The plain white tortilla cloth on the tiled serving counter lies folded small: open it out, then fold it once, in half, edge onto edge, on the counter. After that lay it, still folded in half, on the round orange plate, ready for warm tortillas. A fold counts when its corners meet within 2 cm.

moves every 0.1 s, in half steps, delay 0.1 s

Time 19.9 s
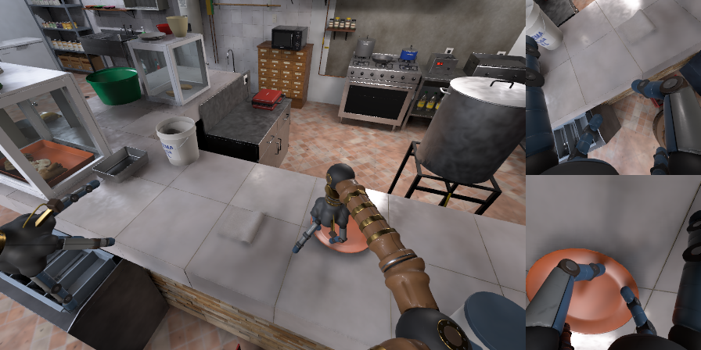C540 R555683377501600500444500583048t500466679i646500657m500533679r354500657e574620274 L391626334530575558595479477076t500554679i646500658m500458679r355500659e276600255

R437498455e504510484 L520496503521516496500t500487500
R436498457t500500499e503512489 L520496503520514494500t500497499i500500501m500506499r499500499
R436498457e503510489 L518496504520514494500t500492497i495500504m500515495r502500502
R436498457 L518496504521516496500t500498499i499500500m500501499r499500499
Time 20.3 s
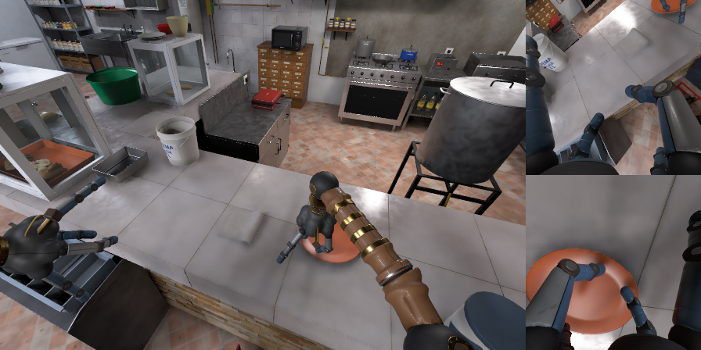C540 R543683368501600500444500583048t500466679i646500657m500533679r354500657e575622270 L395626335539566564592480465062t500544679i646500657m500462679r355500659e274606254

R436498457 L518496504521516496500t500492498i498500501m500506497r501500500
R437500455t500500501 L518498504520514494500t500500502i505500496m500492503r498500498e501560493
R439500457m500501501 L520496505520514494500i508500493m500494502r496500497e507572496
R437500458 L521496504521516496500r495500496
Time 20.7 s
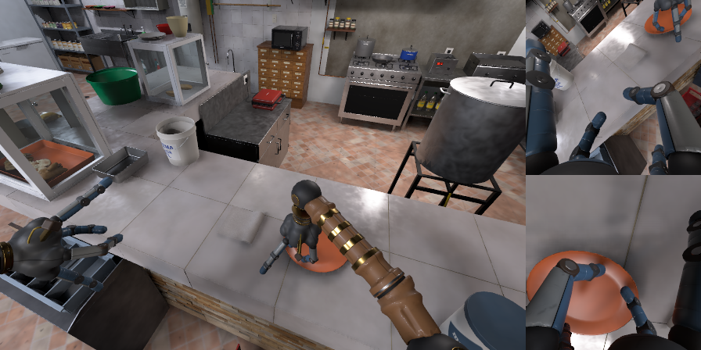C540 R527683358501600500444500583047t500467678i646500657m500534679r354500657e576625266 L401624337550553569585485450057t500539679i642500661m500463678r358500661e274620251

R436500457t500499501e497508503 L520496505521516496500i504500496
R437500455m501501500e496504507 L518496504520514494500
R439496457 L518498504520514494500
R442490460t500498501 L518498504521514496500i503500497
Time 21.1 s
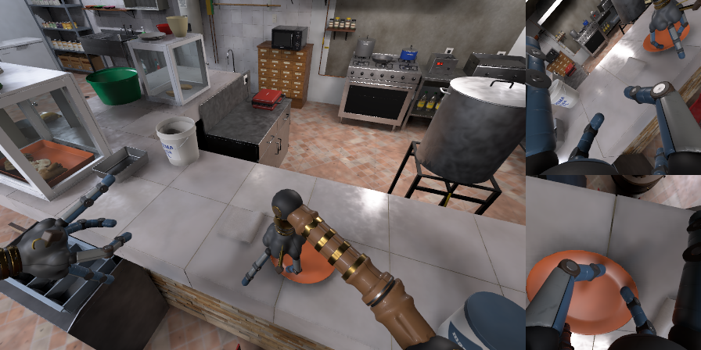C540 R513683349501600500444500583048t500467679i646500657m500534679r354500657e576626266 L406624339559540570578491439060t500540679i643500660m500460679r354500658e274628249

R456474471e500478514 L517496505520514494500i503500497
R481452487t500499500e506432517 L517496505518514496500
R503440500t500500499e506430514 L514496503516512496500
R509442503 L513496501513510496500
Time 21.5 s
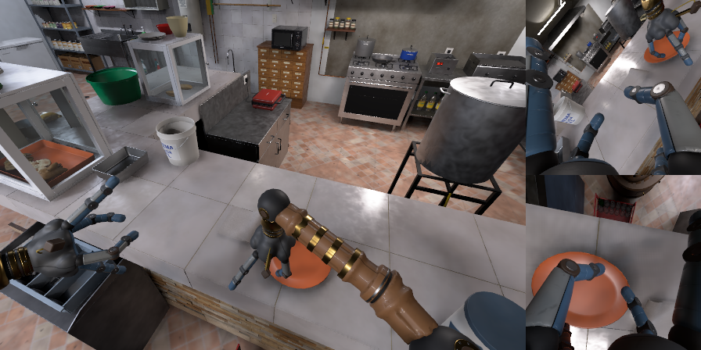C540 R508674346501600500444501583049t500466679i646500657m500534679r354500657e577616268 L410623341567529568572498430060t500540679i642500661m500460679r354500658e275634247

R507458501m500499500 L508498500508506497500i503500497
R503480500
hold
L499498496500502500500i503500497
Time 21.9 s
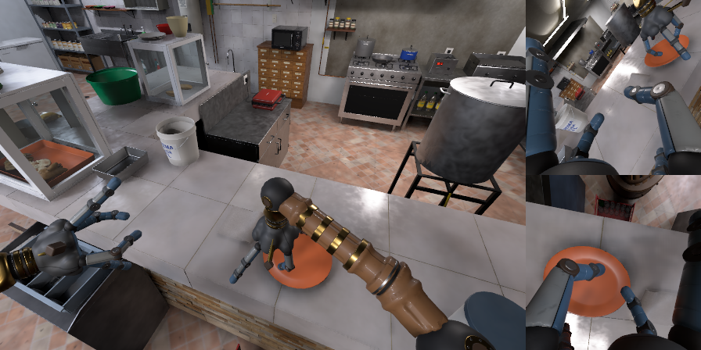C540 R509669346500600500444500583049t500466679i646500657m500534679r354500657e577613268 L412622342569526567570500428060t500540679i641500662m500460679r354500658e275636247

hold
Li503500497
Li503500497
Li503500497
R500496494 L499498496i503500497
L497496494
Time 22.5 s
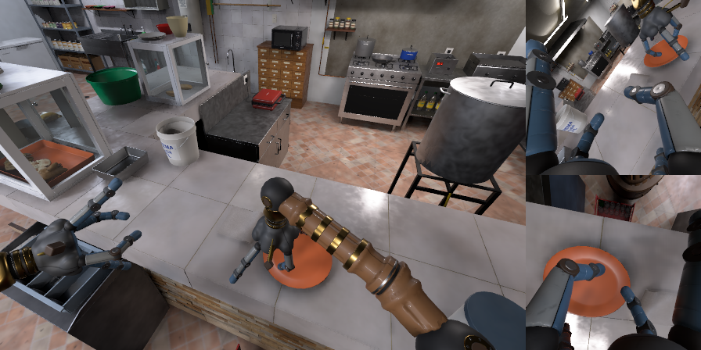C540 R509669346500600499444500583048t500466679i646500657m500533679r354500657e577613269 L412622341570526567569500428060t500540679i638500664m500460679r354500658e275635247

R499496496 Li505500496
L499498496i506500495
hold
R499498499 Li505500496
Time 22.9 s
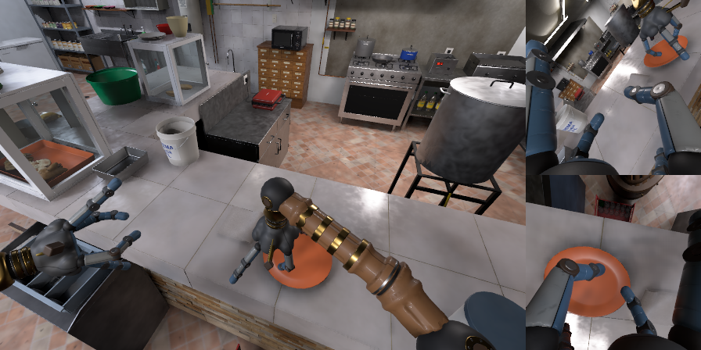C540 R509669346500600500444500583048t500466679i646500657m500533679r354500657e577613268 L411622341570526567569500428060t500540679i639500664m500460679r354500658e275635247

R492496509500506500500 Li505500496
R480494523500512500500 Li505500496
R469494540500520500500 Li503500497
R461492554501526499500e472492565
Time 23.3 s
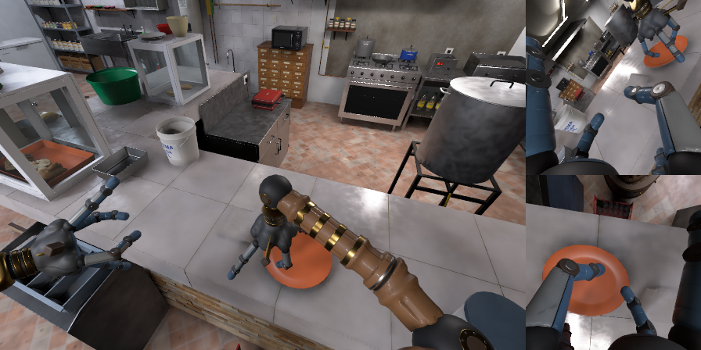C540 R507668349500600499448500586048t500466679i646500657m500533679r354500657e576613272 L412622341570526567569500428060t500540679i644500660m500460679r354500658e275635247

R455492563501530499500e464484577 Li502500498
R453490566500532500500
R453490566501532501500
R454488567503532500500
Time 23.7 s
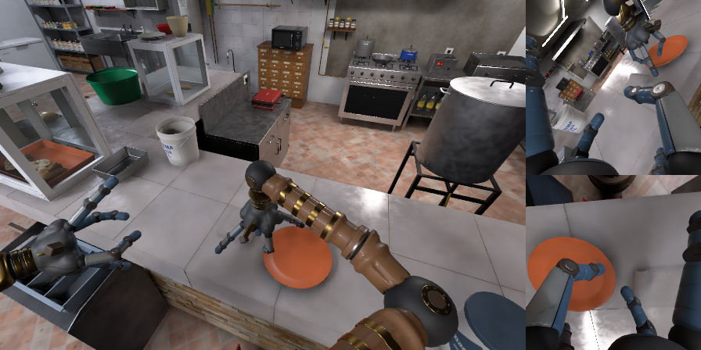C540 R498667363500600498469501595048t500466679i646500657m500533679r354500657e568611288 L411623341570526567569500428060t500540679i646500658m500460679r354500658e275635247

R454492567503532500500e451490570 L500498494
R454494567503532500500e450490566
R454500564503532500500e448498561
R454506561503530500500e444500563
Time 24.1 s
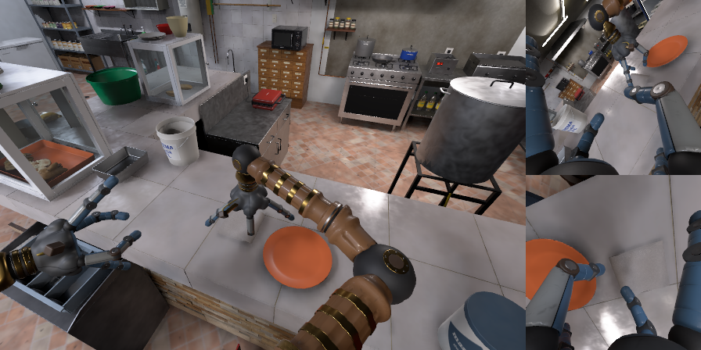C540 R488666379500600499494501600048t500466679i646500657m500533679r354500657e558609303 L411622341570526567569500428060t500540679i646500658m500460679r354500658e275635246

R454512561501528499500e444506557
R454516561503528500500e443510553
R455516560503528500500e441504551
R458518554503526500500e441504549
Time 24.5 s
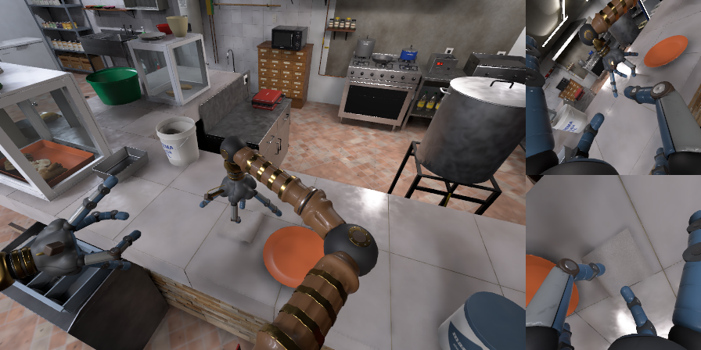C540 R477668394500600499518501598048t500466679i646500657m500533679r354500657e545609316 L411622341570526567569500428060t500540679i646500658m500460679r354500658e275635246

R464514546503522500500
R473508533503516500500
R486506514503508500500
R497498503
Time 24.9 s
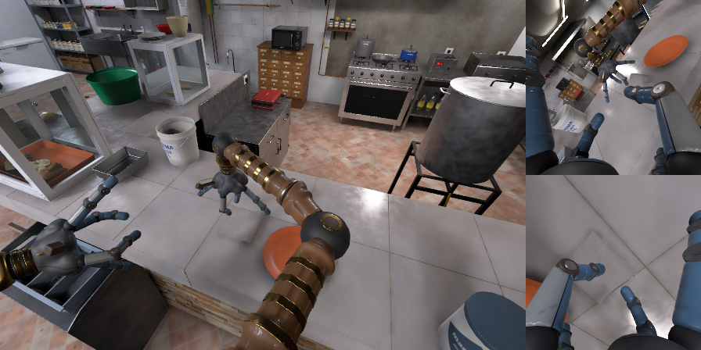C540 R469672405500600499535501593048t500466679i646500657m500533679r354500657e534610324 L411622341570526567569500428060t500540679i646500658m500460679r354500658e275635247

R500496497
hold
R497500497
R496510499
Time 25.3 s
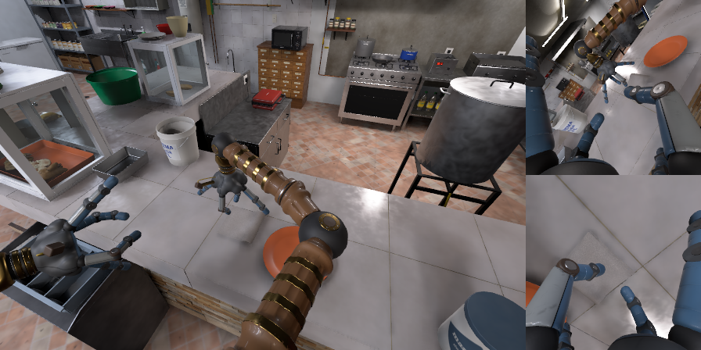C540 R469672406500600499536501593048t500466679i646500657m500533679r354500657e535610324 L412622341570526567569500428060t500540679i646500658m500460679r354500658e275635247

R496524499
R496530499
R496532499
R497528497
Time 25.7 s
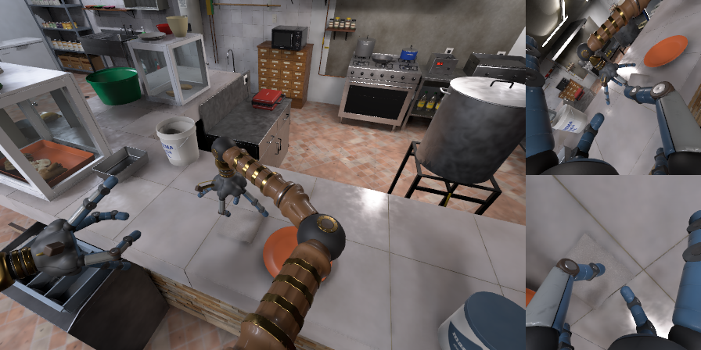C540 R468677406500600500536501593048t500466679i646500657m500533679r354500657e534613324 L411622341570526567569500428060t500540679i646500658m500460679r354500658e275635247

R500522497
R500518497e493504504
R499516496
R499508496
